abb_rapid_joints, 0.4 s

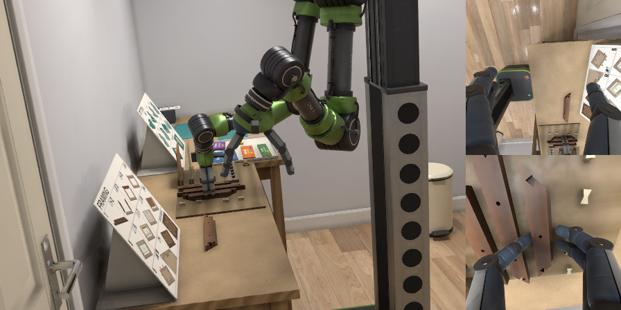R joints -20 7 83 -36 -101 -74, 485 -134 838, 0 5 -100, -1 100 5, 36, tips 0 -27 145, 12 26 147, -12 26 147. L joints 54 6 129 37 -108 138, 358 496 1092, 2 2 -100, 99 -14 2, 126, tips 0 75 145, 12 -74 147, -12 -74 147. Torso joints 728. Base. Camera 446 1768 1502, -3 -96 -28, -99 6 -11
T_ROB_R: MoveAbsJ [-19.9,7.3,82.8,-35.5,-101.4,-74.4], vmax, fine, tool0;
T_ROB_R: g_MoveTo 35.7;
T_ROB_R: Set_thumb [0.0,-27.1,145.4];
T_ROB_R: Set_index [11.5,25.9,146.8];
T_ROB_R: Set_middle [-11.5,25.5,146.8];
T_ROB_L: MoveAbsJ [54.3,5.8,129.0,37.1,-107.7,137.5], vmax, fine, tool0;
T_ROB_L: g_MoveTo 126.1;
T_ROB_L: Set_thumb [0.0,75.2,145.4];
T_ROB_L: Set_index [11.5,-74.1,146.5];
T_ROB_L: Set_middle [-11.5,-74.1,146.5];
Set_torso [727.6];
Set_base [0.0,0.0,0.0];

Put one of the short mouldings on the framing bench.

T_ROB_R: MoveAbsJ [-20.0,7.5,80.8,-35.3,-100.0,-73.2], vmax, fine, tool0;
T_ROB_R: g_MoveTo 35.4;
T_ROB_R: Set_thumb [0.0,-26.8,145.5];
T_ROB_R: Set_index [11.5,25.6,146.9];
T_ROB_R: Set_middle [-11.5,25.8,146.9];
